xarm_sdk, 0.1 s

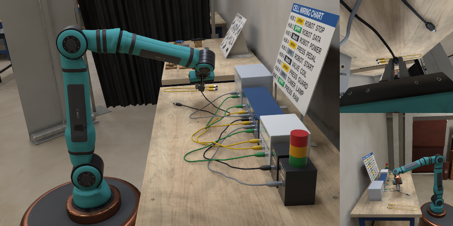R 577 290 84, -18 68 -71, -97 -25 1, 13. Base. Camera 674 -1350 608, -14 92 -37, 99 12 -8
arm.set_servo_cartesian([576.9, 289.9, 84.1, 179.3, 44.5, -75.9])
arm.set_gripper_position(103)
base.move(0.0, 0.0, 0.0)

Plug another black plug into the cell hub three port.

arm.set_servo_cartesian([591.1, 272.4, 86.9, 180.0, 44.1, -86.4])
arm.set_gripper_position(4)
base.move(-0.1, 0.1, 0.0)
